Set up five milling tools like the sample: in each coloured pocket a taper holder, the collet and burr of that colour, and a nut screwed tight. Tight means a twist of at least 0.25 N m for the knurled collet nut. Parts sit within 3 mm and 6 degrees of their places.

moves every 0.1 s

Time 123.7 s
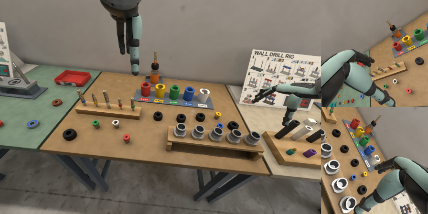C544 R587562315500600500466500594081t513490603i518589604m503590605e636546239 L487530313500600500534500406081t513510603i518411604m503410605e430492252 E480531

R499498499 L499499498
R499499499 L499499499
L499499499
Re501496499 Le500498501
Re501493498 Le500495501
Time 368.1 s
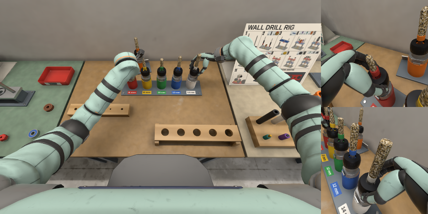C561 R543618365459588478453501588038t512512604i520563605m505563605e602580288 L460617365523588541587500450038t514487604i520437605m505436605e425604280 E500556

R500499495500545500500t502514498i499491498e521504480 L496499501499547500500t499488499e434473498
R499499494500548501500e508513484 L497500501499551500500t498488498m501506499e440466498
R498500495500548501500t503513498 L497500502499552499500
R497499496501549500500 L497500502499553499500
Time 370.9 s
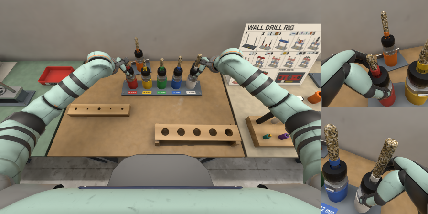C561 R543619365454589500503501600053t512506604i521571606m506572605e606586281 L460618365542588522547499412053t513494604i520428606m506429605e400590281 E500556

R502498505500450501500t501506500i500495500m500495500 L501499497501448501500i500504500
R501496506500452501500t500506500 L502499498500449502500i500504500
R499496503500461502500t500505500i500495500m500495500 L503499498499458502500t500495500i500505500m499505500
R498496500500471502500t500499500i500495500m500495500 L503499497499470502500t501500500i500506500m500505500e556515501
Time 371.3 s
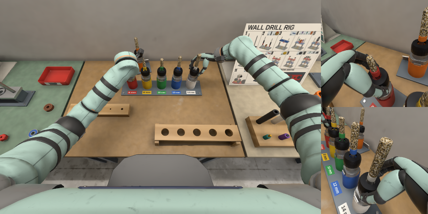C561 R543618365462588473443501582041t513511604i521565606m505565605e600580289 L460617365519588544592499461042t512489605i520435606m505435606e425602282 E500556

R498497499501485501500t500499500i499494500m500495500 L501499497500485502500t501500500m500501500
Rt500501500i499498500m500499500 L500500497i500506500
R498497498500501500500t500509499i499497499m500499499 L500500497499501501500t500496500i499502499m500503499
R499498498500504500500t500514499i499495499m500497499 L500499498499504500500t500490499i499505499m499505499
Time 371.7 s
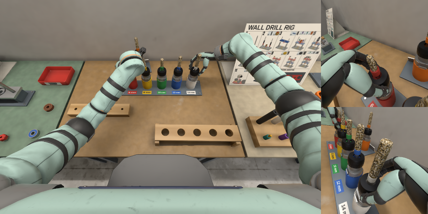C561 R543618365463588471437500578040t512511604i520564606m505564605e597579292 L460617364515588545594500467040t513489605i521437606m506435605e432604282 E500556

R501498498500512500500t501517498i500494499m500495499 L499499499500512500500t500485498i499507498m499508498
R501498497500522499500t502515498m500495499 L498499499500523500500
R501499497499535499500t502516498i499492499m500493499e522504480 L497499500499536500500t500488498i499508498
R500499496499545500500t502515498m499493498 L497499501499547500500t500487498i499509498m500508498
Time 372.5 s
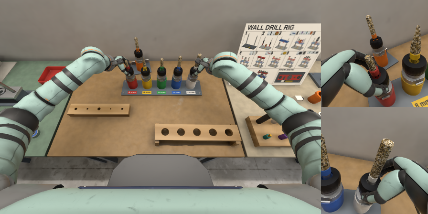C561 R544618365458588522547501588038t512513605i520564606m505564605e604588280 L461618365545589500501499400038t514487604i521438605m505436605e397586282 E500556

R497499497500550500500 L497499504500551499500
R497498498500548499500 L498499504500549499500
R496498498500540498500 L499498503500540498500
R496499499500528498500t503512499i500495499m500495499e446519502 L500498502500529498500t497489498i499506499m500505499
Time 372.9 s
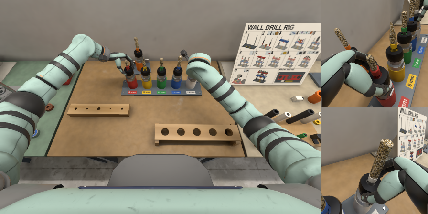C561 R543618365479588543591500542038t511512605i520563606m505563605e582601283 L461618365537588471440499420038t515488604i521438605m505437605e403580291 E500556

R498499499499514499500t501504500i500498500m500499500e465512498 L499498501501515499500t499496500i500502500m500502500
R499499499499502499500t501500500i500501500m500501500 L498498500501502500500t499500500i500499500m500499500
R499499499499490499500t501499500i500502500m500501500e508500497 L498498499500489501500t500501500i500498500m500498500
R501499500500478499500t501498500i500502500m500502500 L498498498499477501500t499501500i500498500m500498500
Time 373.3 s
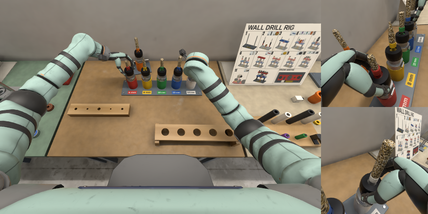C561 R543618365478588542589500546042t511511605i520565606m504565605e576604281 L460618366538589473444499417042t516490605i521436605m505436605e405579291 E500556

R502499501500465500500t500497500i500502500m500502500 L497499497500464501500t499502500i500498500m500497500e474505478
R503499501499455500500t500494500i500507500m500506500 L499499495500454500500t499505500i500493500m500494500
R503499500499450500500t501496500m501506500 L502498493500450499500t499504500i499493500m500494500
R503499501499449501500t501498500m501504500 L503498494501449500500t498502500m500495500e505522489
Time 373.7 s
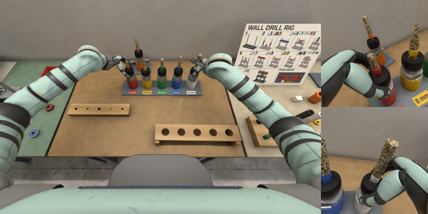C561 R543618365458589518540500592052t512506605i520571606m505571606e599594280 L460618365546589503510498400052t515494605i521430605m505430605e395581283 E500556

R503499502499449501500 L502498496501448500500t498500500
R503498504500450501500t501503500i500499500m500497500 L501498498501448500500t498496500i499504500m500503500
R502496505500451502500t501505500i500497500m500495500 L502499498501448501500t499494500i499505500m500505500
R501496504500453502500m500495500 L503498497501449501500i500505500m500505500
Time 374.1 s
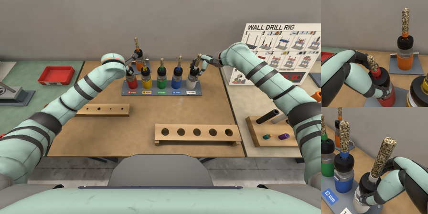C561 R544618365457589484467501594048t513509605i520570606m505568606e606582284 L460617365531588537577499437046t512491605i520432605m505432605e409595283 E500556

R499496503500460502500t500504500i500497500m500495500 L503498497500458502500t500495500i500505500m500505500e569528503
R498496501500471501500t500504500i500496500m500495500 L502499497499470502500t500501500i500505500m500505500e561521498
R498497499500486501500t500499500i500496500m500495500 L501501497499485502500i500505500m500505500e537511497
R498497498500497500500i500495500m500495500 Lt501500500i499500500m500501500
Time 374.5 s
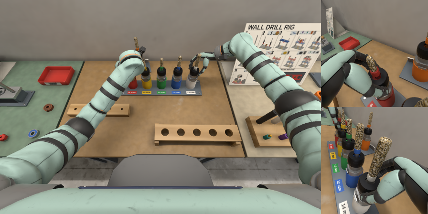C561 R543618365463588470436500577042t513510605i520566606m505563606e597579292 L460617364515588545595500469042t512491605i520437605m505435606e432604282 E500556

R498497498500502500500i500494500m500499500 L500500497499501501500t501494500i500502500m500503499
R499498498500504500500i500494500 L500500498499504500500t501488498i499504499m500505498
R500499498500512499500t500501499i500498499m500498499 L499499499500512500500t501485498i500507499m500507498
R501499497500522499500t500507500i500497499m500496499 L498499499500523500500t500489498i499505499m500506498
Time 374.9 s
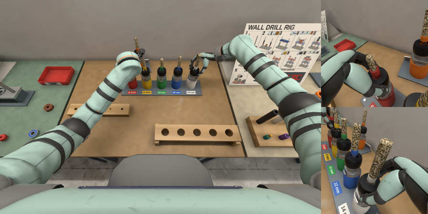C561 R543618365461588475448501585041t512509604i520562606m505562605e599580290 L460617364521588542590500456039t513488604i520437605m505436605e429604281 E500556

R502499496500535500500t501512499i499494498m500494498e522506478 L497499500500536500500t500491499m500505499
R501499494500545500500t502515499i499492499m500492498e520507478 L497499501499547500500t499490499i499505499m500506499
R499499493500548500500e509512483 L496499501499551500500t499488498
R498499494501548500500 L497499501499552499500i500506499
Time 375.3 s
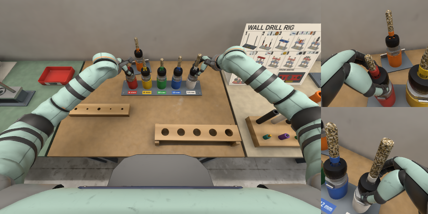C561 R544618365454589504511501599038t512512605i521563606m505563605e607583281 L461618365542589518540500409038t515487604i520437605m506436605e404593281 E500556

R497499495501549500500t502512498i499490498 L497499502499553499500t498488498
R496498496501550501500 L497499503500552499500e487474511
R496498497501550500500 L497498504500551499500t497489498m500507498
R496498497501549499500 L498497504500549499500
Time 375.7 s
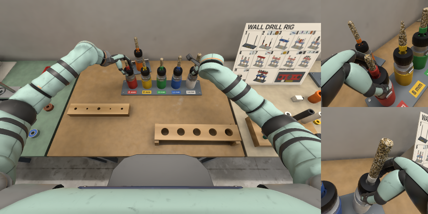C561 R544618365469588535576501565038t511511604i521562605m505561605e594596282 L460618365542589482464498407038t515487604i520438605m506436605e397582285 E500556

R495498498501540499500 L499497504501540498500
R495498498501529499500t504514499i498493499e446518501 L499497503501530498500
R496498499500516499500e464511499 L499497501500516499500
Re485503500 L499497500500505500500t495487498i499505499m499505499
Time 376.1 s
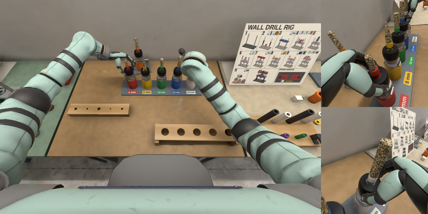C561 R543618364484588544594500534038t511511604i520562606m505562605e573604282 L461618365535588468433500425038t515488604i520438605m506437604e407579293 E500556

hold
hold
R499498499 L499499499
hold
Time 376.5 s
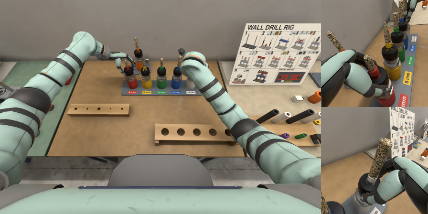C561 R544618364484588544594500534038t512511605i520562606m505562605e572605282 L461618365534588468433500426038t514487604i520438605m505436605e407579293 E500556

hold
hold
R499499500500499500500t504511499i500493499m500494498 L498498501500499500500t497490499i499504500
R498499501500497500500t502505500i500497500m500497500 L497497501500497500500t499496500i500502500m500502500
R499498501500488500500t499500500i500501500m500501500 L497498501500488500500t500501500i500499500m500499500
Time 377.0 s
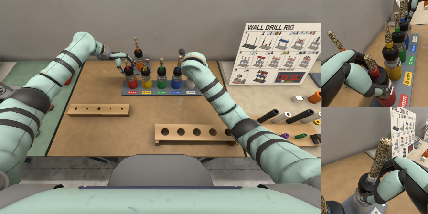C561 R543618365483588544593500536039t512511605i520562606m505562605e573604282 L460618365535588469435499424039t513488604i520437605m505436605e406579293 E500556

R500498501500477500500t499499500 L497499500500477500500m500499500
R501499502500465500500t500498500i500502500m500502500e553480498 L496499498500464500500t500501500i500498500m500498500
R501499502500455501500t500497500i500502500m500501500 L498499495500454500500t500501500i500498500m500497500e474503477
R502498501499451501500t500495500i500505500m500504500 L501498493501450500500t500503500i500495500m500495500e488511482
